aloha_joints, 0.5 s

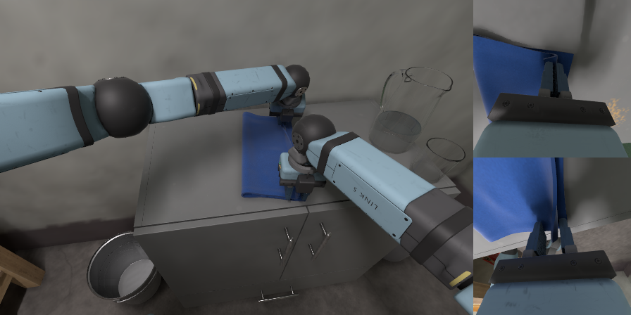R joints 69 6 -86 70 -110 84 -151, 637 34 829, 0 0 -100, 56 -83 0, 26. L joints 69 6 -69 34 45 -72 63, 861 196 830, 30 20 -93, 55 -83 0, 4. Torso joints 281. Camera 290 -48 1291, 55 41 -73, 60 -80 0
[1.204, 0.111, -1.201, 0.586, 0.777, -1.261, 1.097, 0.04, 1.208, 0.112, -1.502, 1.215, -1.918, 1.473, -2.628, 0.27, 0.281]

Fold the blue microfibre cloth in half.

[1.204, 0.111, -1.201, 0.585, 0.777, -1.261, 1.097, 0.38, 1.208, 0.112, -1.502, 1.215, -1.918, 1.473, -2.628, 0.39, 0.281]
